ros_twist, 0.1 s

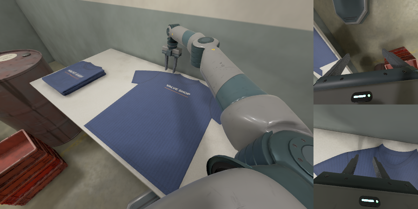R 788 -504 868, 0 0 -100, -89 -46 0, 56. L 416 474 983, 11 -29 -95, -10 95 -30, 128. Base. Head -28 47. Camera 125 -36 1344, 60 -32 -73, -47 -88 0

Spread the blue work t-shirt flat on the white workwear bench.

right_twist: {linear: {x: 0.000, y: 0.000, z: 0.000}, angular: {x: 0.00, y: 0.00, z: 0.00}}
right_gripper: {position: 0.056}
left_twist: {linear: {x: 0.016, y: -0.068, z: -0.082}, angular: {x: -0.20, y: -0.11, z: -0.27}}
left_gripper: {position: 0.128}
cmd_vel: {linear: {x: 0.000, y: 0.000}, angular: {z: 0.00}}
head: {pan: 0.00, tilt: 0.00}
